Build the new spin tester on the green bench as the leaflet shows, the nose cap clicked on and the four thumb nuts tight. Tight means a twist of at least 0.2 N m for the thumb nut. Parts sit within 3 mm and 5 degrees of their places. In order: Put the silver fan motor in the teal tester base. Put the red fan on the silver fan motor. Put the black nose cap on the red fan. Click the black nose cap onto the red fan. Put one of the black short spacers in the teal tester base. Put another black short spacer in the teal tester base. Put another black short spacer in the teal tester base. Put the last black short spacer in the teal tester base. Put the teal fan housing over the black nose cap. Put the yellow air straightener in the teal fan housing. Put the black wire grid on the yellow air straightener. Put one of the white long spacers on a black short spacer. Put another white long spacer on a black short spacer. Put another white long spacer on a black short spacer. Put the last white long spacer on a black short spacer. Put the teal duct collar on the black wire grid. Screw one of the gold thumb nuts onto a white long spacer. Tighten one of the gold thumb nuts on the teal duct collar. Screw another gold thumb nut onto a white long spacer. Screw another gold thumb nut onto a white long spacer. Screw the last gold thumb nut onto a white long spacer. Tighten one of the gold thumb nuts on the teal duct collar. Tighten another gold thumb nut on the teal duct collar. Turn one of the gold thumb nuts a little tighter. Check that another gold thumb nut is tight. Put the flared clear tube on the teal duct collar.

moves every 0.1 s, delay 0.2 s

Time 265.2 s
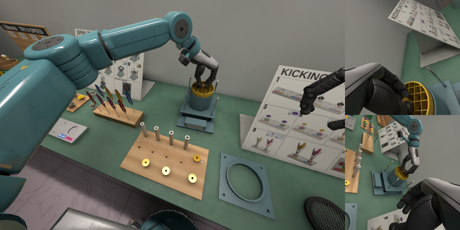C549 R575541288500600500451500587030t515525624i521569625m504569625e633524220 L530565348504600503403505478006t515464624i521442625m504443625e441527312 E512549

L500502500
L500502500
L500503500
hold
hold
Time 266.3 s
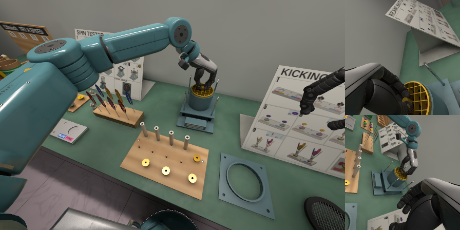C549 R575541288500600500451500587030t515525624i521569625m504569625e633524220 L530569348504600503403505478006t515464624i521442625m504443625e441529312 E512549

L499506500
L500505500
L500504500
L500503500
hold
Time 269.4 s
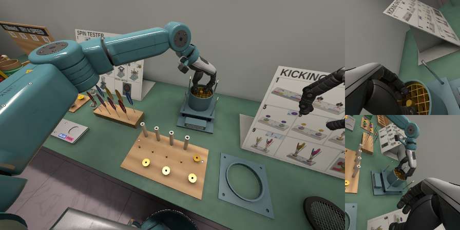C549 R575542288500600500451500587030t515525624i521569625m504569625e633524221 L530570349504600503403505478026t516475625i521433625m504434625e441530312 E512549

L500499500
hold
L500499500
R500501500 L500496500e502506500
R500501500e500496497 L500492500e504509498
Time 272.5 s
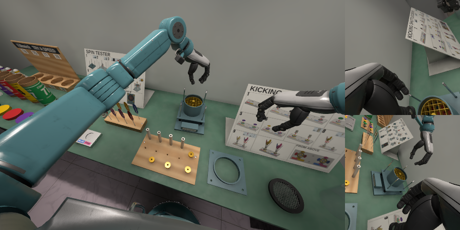C550 R572569306500600500445500583030t515525624i521569625m504569625e635531234 L523570363504600504405505470024t515473624i521433625m504434625e449547310 E508550

L501500500 E426509
hold
hold
hold
hold
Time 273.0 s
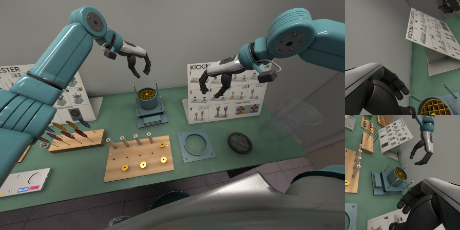C553 R533568330500600500414500552030t515525624i521569625m504569625e620530291 L464569361502600504426505432024t515473624i521433625m504434625e420545281 E482553

hold
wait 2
L500507500
L500515500
L499524500
L499530499
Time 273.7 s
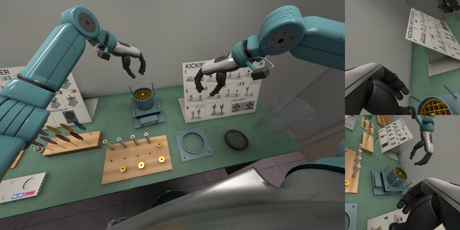C553 R531568331500600500413500550030t515525624i521569625m504569625e619529294 L461570360502600504428505431024t515473624i521433625m504434625e419546280 E481553

L499534499
L500534499
L500529500
L500524500
L500518500
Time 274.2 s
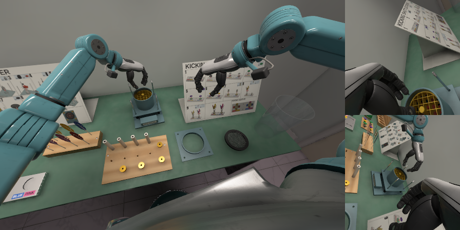C553 R531568331500600500413500550030t515525624i521569625m504569625e619529294 L461586360502600504428505431024t515473624i521433625m504434625e419555277 E481553

L500513500
L500511500
L500511500
L501510500
L501509500
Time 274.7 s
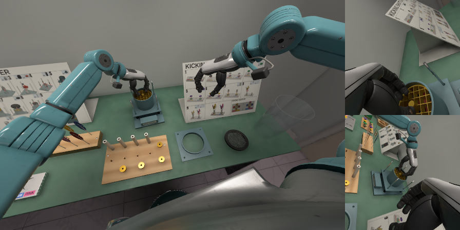C553 R531567331500600500413500550030t515525624i521569625m504569625e619529294 L461595360502600504428505431024t515473624i521433625m504434625e420559276 E481553

hold
L500502500
hold
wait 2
L499500500
hold
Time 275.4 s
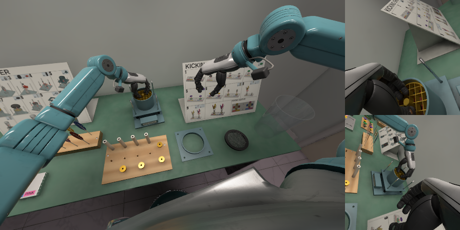C553 R531567331500600500413500550030t515525624i521569625m504569625e619529294 L461599360502600504428505431024t515473624i521433625m504434625e420561276 E481553

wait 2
Lt500496500i500505500m500505500
hold
Lt500496500i500505500m500505500
Lt500496500i500506500m500505500
Li500505500m500505500
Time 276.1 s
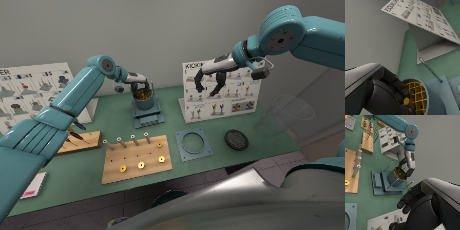C553 R531567331500600500413500550030t515525624i521569625m504569625e619530294 L461599360502600504428505431017t515470624i521438626m504438625e420561276 E481553

Lt500497500i500506500m500505500
Lt500496500m500505500
Lt500501500i500501499m500505500
L500501500t500499500i500504499m500501500
Lt500496499i500505498
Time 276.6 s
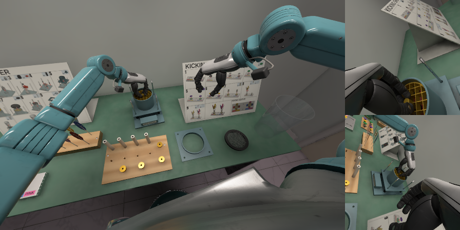C553 R531567331500600500413500550030t515525624i521569625m504569625e619529294 L461599360502600504428505431008t515467625i521443626m504445626e420561276 E481553

Lt500495499
Lm501500499
Li499504499
Lm500501499
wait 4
L500501500
hold
L500501501
L501501501
hold
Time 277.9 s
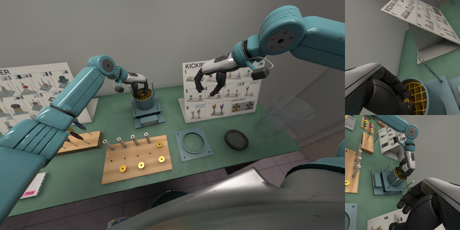C553 R531567331500600500413500550030t515525624i521569625m504569625e619529294 L461599360502600504428505431007t515466624i521444626m504445625e420561276 E481553

hold
hold
L500500501
hold
hold
L501500501
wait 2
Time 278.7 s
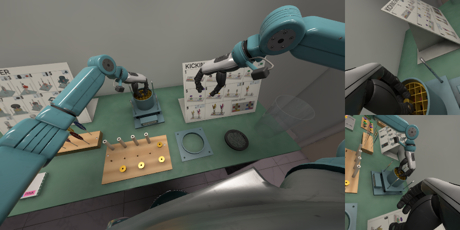C553 R531567331500600500413500550030t515525624i521569625m504569625e619530294 L461599360502600504428505431007t515467625i521444626m504445625e421561276 E481553

hold
Lt501498499i500502499m500501500
Lt501500500i500501500m500501500
Lt500501500i500499500m500499500
Lt500502500i500498500m500498500
Lt500502500i500497500m500497500
Lt500503500i500497500m500496500
Lt500503500i500493500m500494500
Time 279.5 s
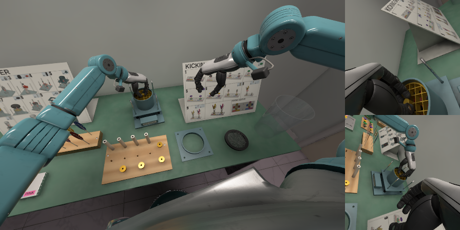C553 R531567331500600500413500550030t515525624i521569625m504569625e619529294 L461599361502600504428505431011t515469625i521443626m504443625e421561276 E481553

Lt500501500m500495500
Li500496500
Lt500499500i500499500m500498500
hold
hold
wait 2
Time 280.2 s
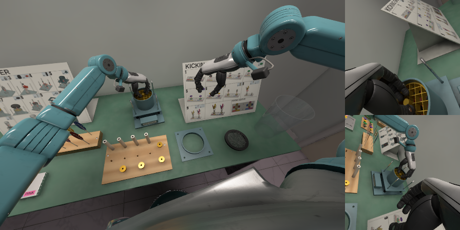C553 R531567331500600500413500550030t515525624i521569625m504569625e619529294 L461599361502600504428505431020t515471625i521436626m504436625e421561276 E481553

L500499500
hold
L499498500
L499498500
L500498500
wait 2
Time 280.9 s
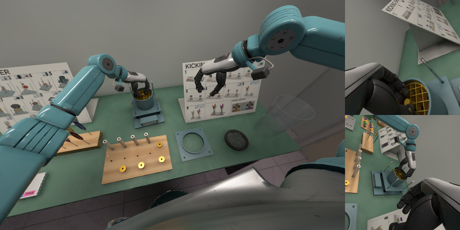C553 R531567331500600500413500550030t515525624i521569625m504569625e619529294 L461598361502600504428505431019t515470625i521436626m504436625e421560276 E481553

hold
Rt500498501i500504501m501501501
Rt500484502i501519500m500511501
Rt500463497i500536495m500528498
Rt500450486i500550484m500544491
Rt500457481m500546484
Rt499475485i500523487m500530487
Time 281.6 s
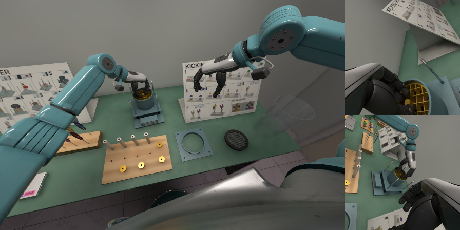C553 R531567331500600500413500550063t515507626i521589625m504582626e619529294 L461598361502600504428505431019t515470625i521436626m504436625e421560276 E481553

Rt500491493m500516491
Rt501497497m500506496
Rt501498498
R503503499500501500500t500506504i500495504m500495504 L500497500
R508508498t500505504i500495504 L500491500
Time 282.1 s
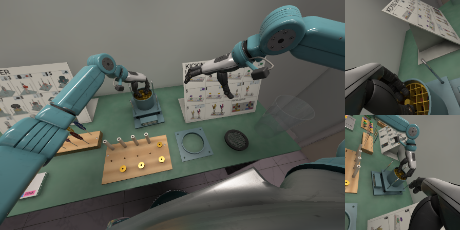C553 R531567331500600500413500550096t515465608i521629608m504629609e619529294 L461598361502600504428505431019t515470625i521436626m504436625e421560276 E481553

R514515497500502500500t500504504i500496504m500495504 L500486500
R519521496500503500500t500502502i500497503 L500483501
R524525495500504500500t500500499i500499500 L500479500
R527528494500504500500t500499500i500499501 L500474500
R528530494500504500500t500499499i500499501 L498472499
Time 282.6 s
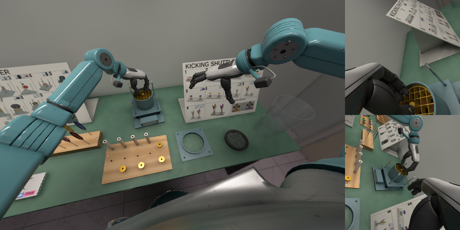C553 R536573330500600501415500552096t515470612i521624612m504624614e623532288 L461593361502600505428505431019t515470625i521436626m504436625e420558277 E481553

R527531494500504500500t500503502i500496503m500499501 L494474498500499501500
R527530495500504500500t500500501i500499500m501500500 L485478496500498501500
R527529494500504500500t500501500i500499500 L475482493499497500500
R527528492500504500500t499500500i500502499 L468486490499496500500
R526527491500505499500t499500500 L463490488499496500500
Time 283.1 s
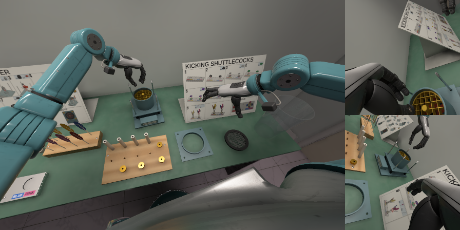C553 R550589327500600501419499559096t515470613i521621614m504623614e630536273 L458580360501600505429504430019t515470625i521436626m504436625e418552278 E481553

R524524491500506499500t500500501e504502476 L460492487499495500500e472498486
R520521491500506500500m499500500 L459492487498495500500
R518518490500506500500 L460492488498495501500
R518518489500506500500 L460492488499496501500
R517517488500506500500 L460491488499496500500
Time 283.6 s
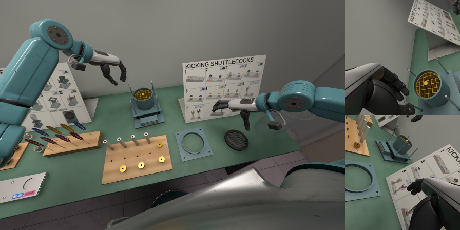C553 R563602323500600501425499566096t515470613i521623613m504623614e633536260 L439574353501600503435503424019t515470625i521436626m504436625e404551271 E481553

R517516487500507500500 L460490488499495500500
R516516487500508500500 L464491489499495500500
R516517487500508500500e500503479 L469493491499496501500
R514515488499507500500 L476495493499497501500
R511511491500505500500 L482496495499498500500
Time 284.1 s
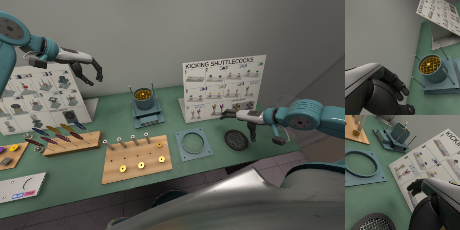C553 R573611316500600501434499575096t515470613i521623613m504623614e634535249 L418569347501600502442502419019t515470625i521436626m504436625e394550264 E481553

R507507494500503499500 L489498497499499500500
R503503497 L495499499
hold
hold
hold
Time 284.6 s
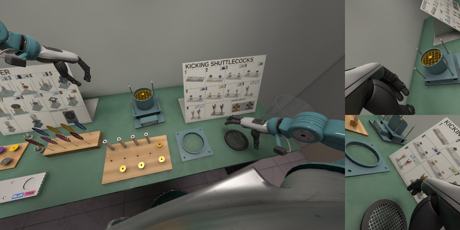C553 R578617312500600500440500580096t515470613i521623613m504623614e633537243 L410567344500600500444500417019t515470625i521436626m504436625e392548261 E481553

R500506501t500505503i500495504m500495504
R500512501500500501500
R500516500i500494504m500495504
R500516500501500501500t500502501m500497503
R500514500
R500511500t500502501
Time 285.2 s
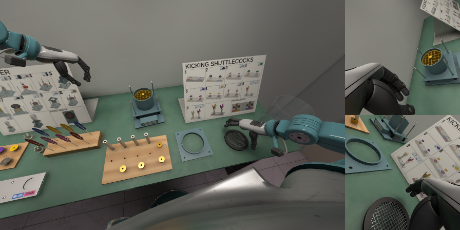C553 R577621312499600500440499580096t515474616i521618617m504619618e633538245 L410567344500600500444500417019t515470625i521436626m504436625e392548261 E481553

R501508500i500498501m500498500
R501506500t500504501i500496502m500497500
R500503500t500501500i500501500m500500499
Ri500502499m500501500
hold
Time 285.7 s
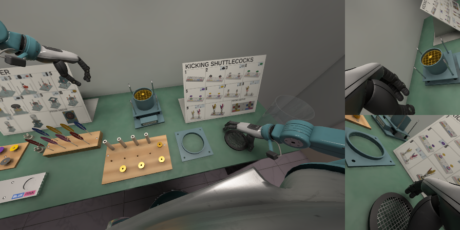C553 R578626312499600501440498580096t515478617i521614619m504615620e633540247 L410567344500600500444500417019t515470625i521436626m504436625e392548261 E481553

R500500500t500499500
hold
R500501500
R500502500
R500503500
hold
R501501500
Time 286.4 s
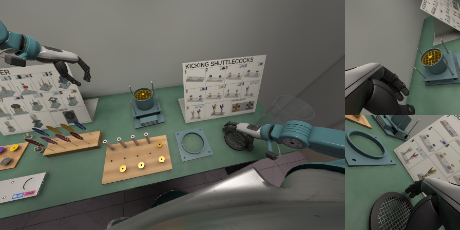C553 R578627312499600501440498580096t515478617i521616618m504616620e633541247 L410567344500600500444500417019t515470625i521436626m504436625e392548261 E481553

hold
hold
hold
Rt500505503i500495503m500495503
hold
Ri500495503m500495503
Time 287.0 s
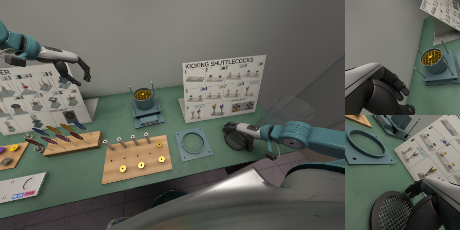C553 R578628312499600501440498580096t515478618i521616618m504616620e633541247 L410567344500600500444500417019t515470625i521436626m504436625e392548261 E481553

Ri500495503m500495503
Rt500505503i500495503m500495503
Ri500495503m500495502
Rt500505502i500494502m500494501
Rt501502500i500499500m500494500
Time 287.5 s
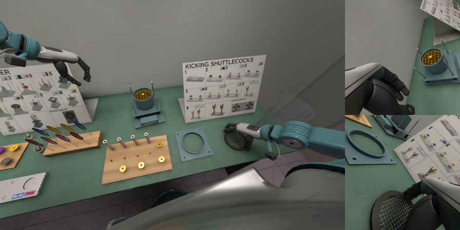C553 R578627312499600501440498580096t515484622i521608623m504608625e633541247 L410567344500600500444500417019t515470625i521436626m504436625e392548261 E481553

Rt500503501i500499500m501500500
Rt500509503i500498501m500501500
Rt500510503i500497501
Rm500499500
R500501500
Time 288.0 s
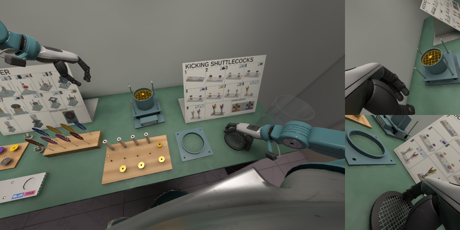C553 R578627312499600501440498580096t515484622i521606624m504606625e633541247 L410567344500600500444500417019t515470625i521436626m504436625e392548261 E481553

Rt500507502i500495502m500497501
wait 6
R500500500
R500498500
R500497500
R500496500
R500496500
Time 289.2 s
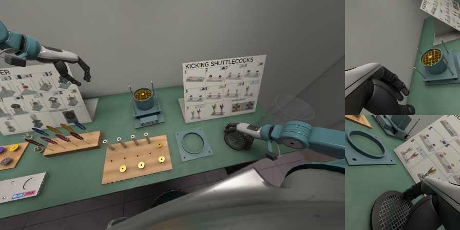C553 R578627312499600501440498580096t515486622i521607624m504606625e633541247 L410567344500600500444500417019t515470625i521436626m504436625e392548261 E481553

hold
hold
hold
R500496500
R500492500
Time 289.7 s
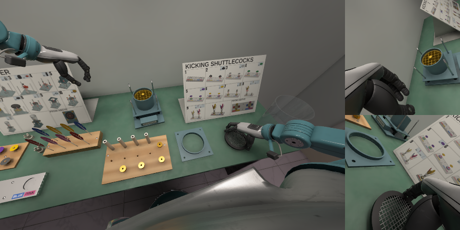C553 R578626312499600501440498580096t515486622i521606624m504606625e633540247 L410567344500600500444500417019t515470625i521436626m504436625e392548261 E481553

R498491501e500499496
R496492502500499500500
R492494505500497500500
R488495507500496500500
R484495510500495500500
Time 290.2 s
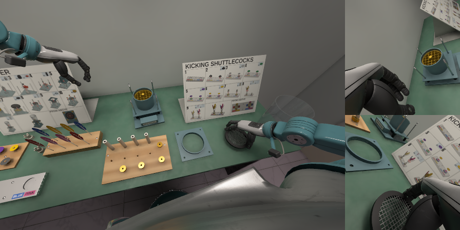C553 R577622313499600501439499579096t515486622i521606624m504606625e633539246 L410567344500600500444500417019t515470625i521436626m504436625e392548261 E481553

R482494512500495500500
R480494513500494500500
R479494513501494500500
R480494512501494500500
R482494511500494500500
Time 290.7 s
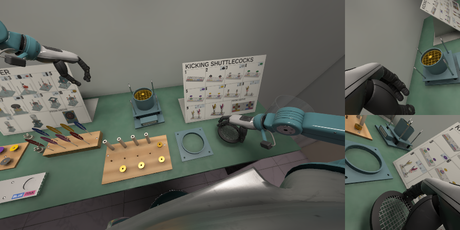C553 R567619318499600501432499573096t515486622i521606624m504606625e633539256 L410567344500600500444500417019t515470625i521436626m504436625e392548261 E481553

R485495509500495501500
R488496508500496501500
R491498506
R494499504500498500500
R497499501
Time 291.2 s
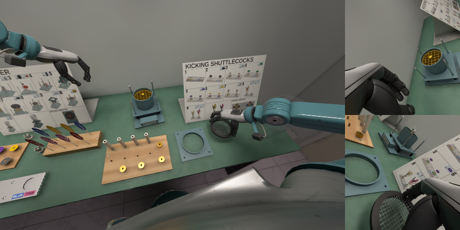C553 R559617323498600501425498566096t515486622i521606624m504606625e631539268 L410567344500600500444500417019t515470625i521436626m504436625e392548261 E481553

hold
hold
hold
R496498501
R492496502
R488493503
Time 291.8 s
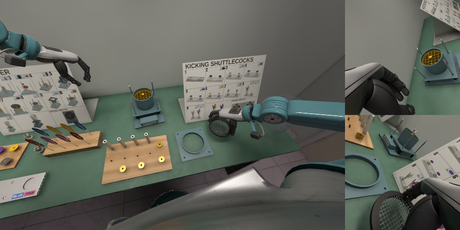C553 R558617324498600501424498566096t515486622i521606624m504606625e631539270 L410567344500600500444500417019t515470625i521436626m504436625e392548261 E481553

R485491504500499500500
R480488505
R477487506500499500500
R473485507500499500500
R470483507500498500500
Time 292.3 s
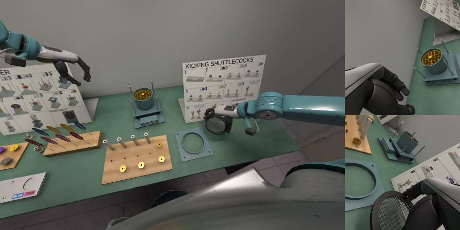C553 R551613326498600501424498565096t515486622i521606624m504606625e629538276 L410567344500600500444500417019t515470625i521436626m504436625e392548261 E481553

R468482508
R468483508500498500500
R468483508
R469482508500499501500
R469482509
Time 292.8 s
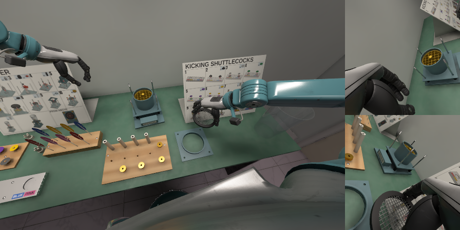C553 R535604329499600501422498563096t515486622i521606624m504606625e621536291 L410567344500600500444500417019t515470625i521436626m504436625e392548261 E481553

R469484510
R468485511500501500500
R468486512500502500500
R468486513500503501500
R468487514500504501500e469489522
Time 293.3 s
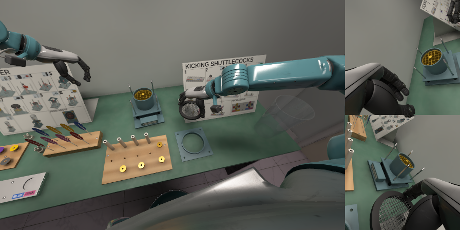C553 R519595334498600501422498562096t515486622i521606624m504606625e609532305 L410567344500600500444500417019t515470625i521436626m504436625e392548261 E481553

R468488515500505500500
R469489516501506500500
R468488517501506501500
R469490516500506500500
R469492516500506500500
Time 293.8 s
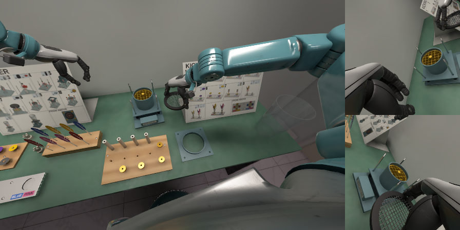C553 R502588341498600501427498568096t515486622i521606624m504606625e592527316 L410567344500600500444500417019t515470625i521436626m504436625e392548261 E481553

R470493515501506500500
R472494514501506500500
R474495512500506501500
R475497512500507501500e471496505
R475498512501507500500
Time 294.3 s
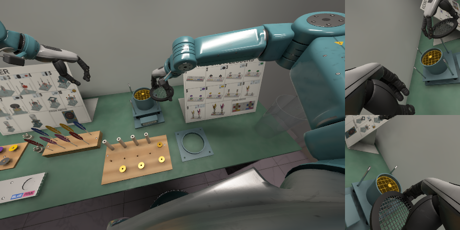C553 R486584349498600501435498576096t515486622i521606624m504606625e575525323 L410567344500600500444500417019t515470625i521436626m504436625e392548261 E481553

R475499511501507500500
R475500511500507500500
R475500511500507500500
R476500511501506500500
R479502509501505500500
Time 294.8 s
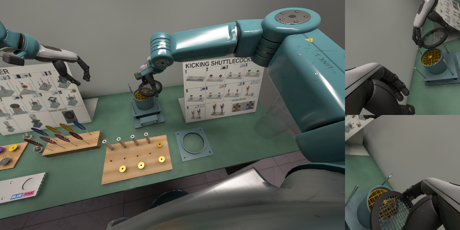C553 R472583355498600501445498584096t515486622i521606624m504606625e559524324 L410567344500600500444500417019t515470625i521436626m504436625e392548261 E481553

R483503507501505501500
R488504505
R493505504500502500500
R496508502500501500500
R498509501
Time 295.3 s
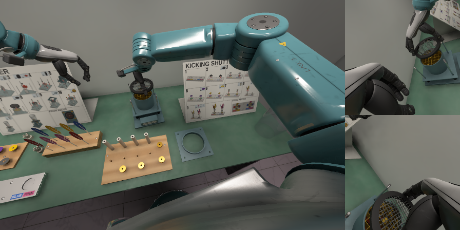C553 R462584360498600502454498588096t515486622i521606624m504606625e546526324 L410567344500600500444500417019t515470625i521436626m504436625e392548261 E481553

R499510501
R499511501
R500512500e497503499
R500512500
R500509500
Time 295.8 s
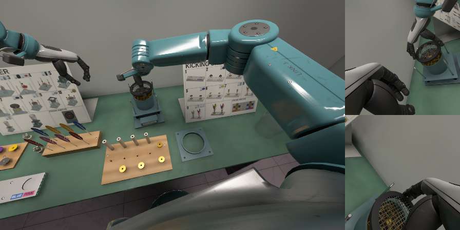C553 R461588360498600502454498589096t515486622i521606624m504606625e544529324 L410567344500600500444500417019t515470625i521436626m504436625e392548261 E481553

R500508500
R500504500500501500500
hold
hold
hold
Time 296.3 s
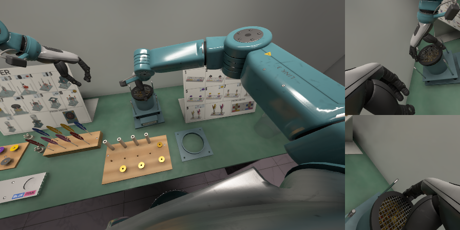C553 R461595361498600502455498589096t515486622i521606624m504606625e543532324 L410568344500600500444500417019t515470625i521436626m504436625e392548261 E481553

hold
R500501501
R500501501499500501500
R500502501
R501501502499500501500
R500502501
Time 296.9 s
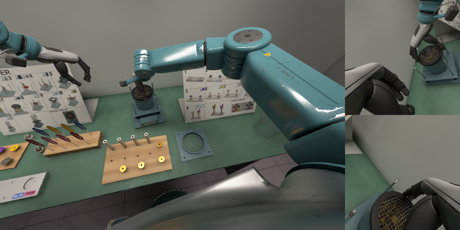C553 R461595361497600501455498589096t515486622i521606624m504606625e543532324 L410568344500600500444500417019t515470625i521436626m504436625e392548261 E481553

R500502500500500501500
hold
Ri498495501m501498500
hold
hold
